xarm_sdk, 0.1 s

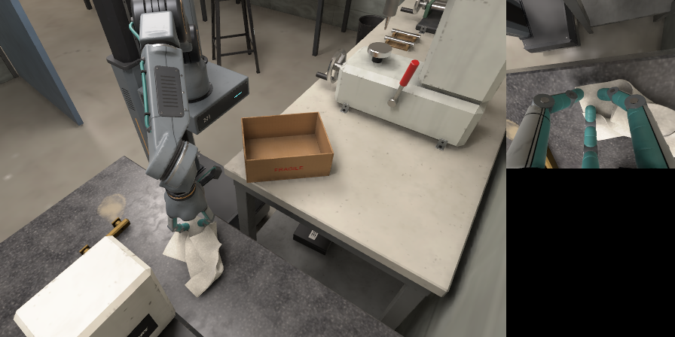R 468 -404 118, -13 10 -99, 78 -60 -17, 24, tips 0 -20 146, 18 10 146, -17 10 147. Camera 866 -655 771, -43 53 -73, 80 60 -3
arm.set_servo_cartesian([467.9, -404.1, 117.7, -170.3, 0.0, 52.2])
arm.set_gripper_position(145)
arm.move_thumb(0.0, -20.4, 146.2)
arm.move_index(17.6, 10.1, 146.5)
arm.move_middle(-17.0, 9.7, 146.7)

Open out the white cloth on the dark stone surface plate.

arm.set_servo_cartesian([464.3, -398.7, 116.8, -170.3, 0.0, 46.4])
arm.set_gripper_position(147)
arm.move_thumb(0.0, -19.9, 146.4)
arm.move_index(18.3, 10.2, 146.5)
arm.move_middle(-18.1, 10.1, 146.8)
